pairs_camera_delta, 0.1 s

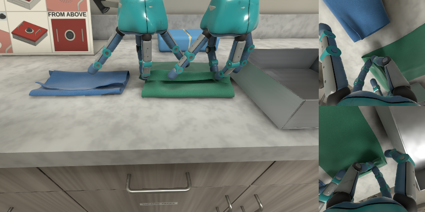R 117 -71 280, 7 73 68, 26 64 -72, 0, tips 0 -5 122, 45 0 123, 0 8 123, -96 0 108. L -32 -72 281, -4 74 67, -27 -65 71, 1, tips 0 6 123, 96 0 109, 0 -8 123, -92 0 113. Base. Head 0 39. Camera 167, 0 -78 -63

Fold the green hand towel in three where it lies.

R: position x=-1 y=-1 z=+19 rotation rx=+3.7 ry=-0.2 rz=+0.2 grip=-1 thumb thumb_x=+0 thumb_y=+3 thumb_z=-2 index index_x=+0 index_y=+0 index_z=+0 middle middle_x=+0 middle_y=-5 middle_z=-2 ring ring_x=-2 ring_y=+0 ring_z=-2 | L: position x=-1 y=-1 z=+20 rotation rx=+3.9 ry=-1.5 rz=+1.3 grip=-1 thumb thumb_x=+0 thumb_y=-4 thumb_z=-2 index index_x=+2 index_y=+0 index_z=-2 middle middle_x=+0 middle_y=+3 middle_z=-2 ring ring_x=+0 ring_y=+0 ring_z=+0 | base forward=+0 left=+0 turn_left=+0.0
